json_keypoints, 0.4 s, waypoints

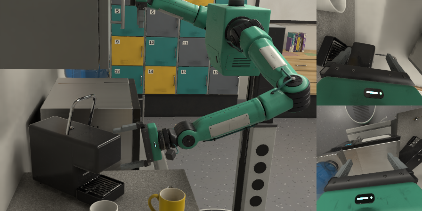R 494 81 534, 0 0 -100, 0 100 0, 110. L 587 662 213, 98 3 -20, 20 -6 98, 110. Camera 609 1751 712, -12 -94 -31, -99 11 4
{"right": {"points": [494.4, 81.4, 653.8, 494.3, 16.2, 533.9, 494.1, 146.2, 533.7]}, "left": {"points": [469.2, 658.5, 236.6, 599.8, 657.8, 276.3, 573.7, 665.5, 149.2]}}

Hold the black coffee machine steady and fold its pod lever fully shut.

{"right": {"points": [495.0, 80.5, 653.8, 494.9, 15.5, 533.8, 494.8, 145.5, 533.8]}, "left": {"points": [477.6, 691.7, 187.0, 594.1, 652.9, 246.4, 588.7, 655.6, 116.6]}}
